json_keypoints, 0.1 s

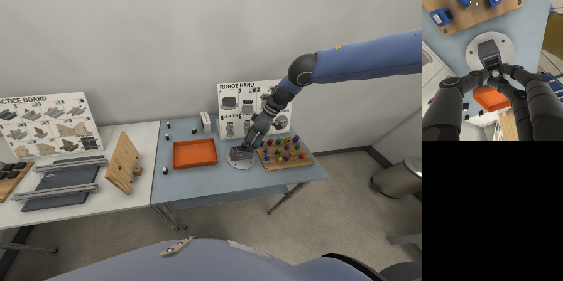R 575 -123 97, -16 34 -93, -97 10 20, 7, tips 0 -18 176, 15 25 179, -15 -1 174. Base. Camera 133 2 613, 66 6 -75, 9 -100 0
{"arm": {"points": [594.7, -164.1, 207.8, 588.6, -124.8, 93.7, 562.2, -122.1, 99.3], "thumb": [0.0, -17.7, 176.4], "index": [15.2, 24.6, 178.6], "middle": [-15.2, -0.9, 174.1]}, "base": [0.0, 0.0, 0.000]}

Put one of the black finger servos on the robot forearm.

{"arm": {"points": [594.7, -164.1, 208.0, 588.5, -124.9, 93.9, 562.1, -122.2, 99.5], "thumb": [0.0, -19.3, 176.4], "index": [15.2, 24.7, 178.6], "middle": [-15.2, 0.1, 174.1]}}
